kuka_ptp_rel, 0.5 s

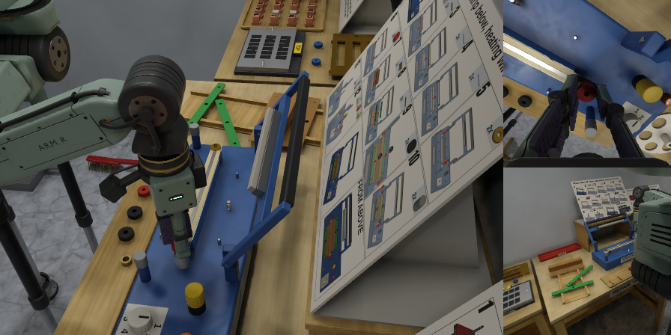R joints 89 90 -69 96 93 -112 -22, 599 -352 116, -1 1 -100, 49 -87 -1, 22. Torso joints 599. Base. Camera 793 -822 660, -13 76 -64, 99 14 -4

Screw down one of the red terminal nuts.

GRIP(35.6)
